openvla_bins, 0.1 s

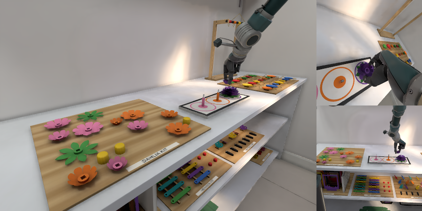R 330 -120 779, 2 93 36, 9 -36 93, 22, tips 14 21 124, 15 72 125, 6 44 69, -10 41 62, -21 39 56. Base. Camera 261, -2 -94 -35

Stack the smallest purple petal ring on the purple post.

133 127 132 128 128 128 18 128 128 128 128 128 128 128 128 128 128 128 128 128 128 128 128 128 128
